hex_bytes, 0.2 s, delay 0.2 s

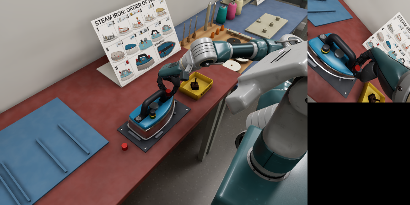R 53 601 632, 0 100 0, -89 0 46, 15, tips 15 28 124, 24 58 126, 7 58 126, -10 40 66, -21 39 60. Base. Camera 707, 0 72 69, 100 0 0

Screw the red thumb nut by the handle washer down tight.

7FD8037FC7F37EF9D2FFF8007E780B8008008008008008008017FF7E98048077E8800800800
